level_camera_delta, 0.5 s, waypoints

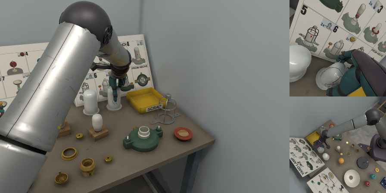R -110 487 849, 0 100 0, -23 0 97, 77, tips 15 1 124, 23 93 125, 6 93 126, -10 40 66, -22 39 59. Camera 558, 3 50 86, 100 -6 0

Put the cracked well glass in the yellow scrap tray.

R500500500500500500484t500508500i500491500m500491500r500500500l500499500
